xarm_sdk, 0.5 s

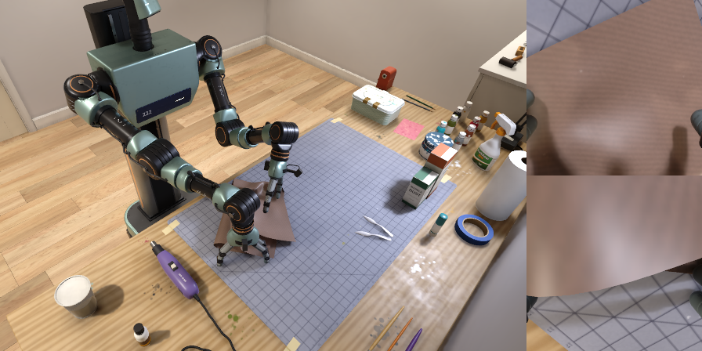R 694 -136 16, 4 -3 -100, 57 82 0, 122, tips 0 -70 145, 12 69 146, -12 69 146. L 612 64 60, 21 -40 -89, 43 -78 45, 124, tips 0 71 146, 12 -70 146, -12 -70 147. Camera 1114 -515 916, -49 52 -70, 70 71 4
right.set_servo_cartesian([694.4, -136.2, 16.1, -179.8, 2.9, 145.2])
right.set_gripper_position(823)
right.move_thumb(0.0, -70.2, 145.4)
right.move_index(11.5, 69.0, 146.4)
right.move_middle(-11.5, 68.9, 146.5)
left.set_servo_cartesian([611.6, 64.0, 60.0, 153.1, 0.7, 28.7])
left.set_gripper_position(834)
left.move_thumb(0.0, 70.8, 146.0)
left.move_index(11.5, -69.7, 146.1)
left.move_middle(-11.5, -70.2, 146.6)

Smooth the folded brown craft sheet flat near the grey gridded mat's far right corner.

right.set_servo_cartesian([692.5, -138.2, 11.3, -178.7, 2.9, 145.1])
right.set_gripper_position(804)
right.move_thumb(0.0, -70.6, 145.4)
right.move_index(11.5, 62.9, 148.3)
right.move_middle(-11.5, 69.3, 146.1)
left.set_servo_cartesian([635.3, 27.9, 61.5, 153.1, 3.6, 26.3])
left.set_gripper_position(838)
left.move_thumb(0.0, 70.7, 146.0)
left.move_index(11.5, -70.3, 146.1)
left.move_middle(-11.5, -71.0, 145.8)
